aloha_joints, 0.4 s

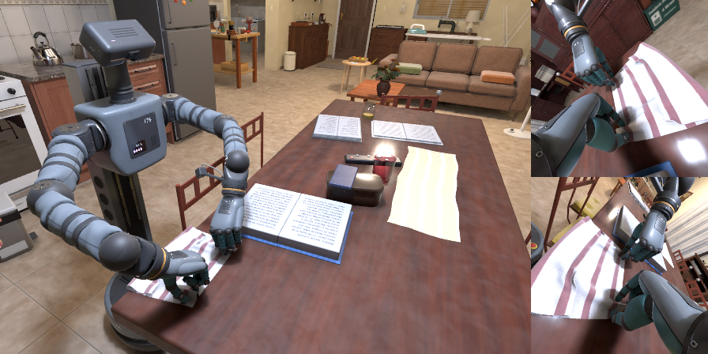R joints 85 46 -81 44 121 -81 -90, 546 -289 16, 14 0 -99, 13 99 2, 8, tips 13 29 125, 15 61 125, 6 43 74, -10 41 66, -21 39 60. L joints 87 -3 -86 49 99 -55 -32, 535 -140 16, 11 1 -99, -21 98 -2, 5, tips 14 -30 125, 16 -56 126, 6 -44 74, -10 -40 66, -22 -39 60. Torso joints 558. Camera 906 -600 568, -42 75 -50, 87 50 1
[1.526, -0.045, -1.507, 0.860, 1.725, -0.955, -0.564, 0.05, 0.014, -0.030, 0.125, 0.016, -0.056, 0.126, 0.006, -0.044, 0.074, -0.010, -0.040, 0.066, -0.022, -0.039, 0.060, 1.490, 0.797, -1.412, 0.766, 2.118, -1.422, -1.568, 0.09, 0.013, 0.029, 0.125, 0.015, 0.061, 0.125, 0.006, 0.043, 0.074, -0.010, 0.041, 0.066, -0.021, 0.039, 0.060, 0.558]

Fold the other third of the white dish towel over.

[1.523, -0.069, -1.502, 0.829, 1.727, -0.955, -0.575, 0.00, 0.015, -0.041, 0.124, 0.017, -0.048, 0.125, 0.006, -0.044, 0.074, -0.009, -0.040, 0.066, -0.022, -0.040, 0.060, 1.487, 0.795, -1.409, 0.780, 2.118, -1.414, -1.554, 0.01, 0.015, 0.036, 0.124, 0.016, 0.054, 0.125, 0.006, 0.043, 0.073, -0.010, 0.041, 0.066, -0.021, 0.039, 0.060, 0.557]
